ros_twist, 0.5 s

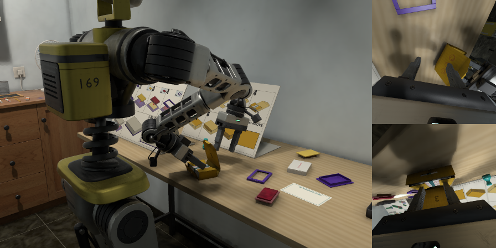R 326 13 41, 74 -20 -64, 26 97 0, 46. L 423 -14 80, -29 8 -95, -95 6 29, 64. Base. Camera -330 -755 461, 60 76 -27, 78 -62 -1

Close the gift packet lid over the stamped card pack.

right_twist: {linear: {x: 0.000, y: 0.000, z: 0.000}, angular: {x: 0.00, y: 0.00, z: 0.00}}
right_gripper: {position: 0.046}
left_twist: {linear: {x: -0.001, y: 0.000, z: 0.006}, angular: {x: -0.10, y: 0.01, z: -0.32}}
left_gripper: {position: 0.064}
cmd_vel: {linear: {x: 0.000, y: 0.000}, angular: {z: 0.000}}
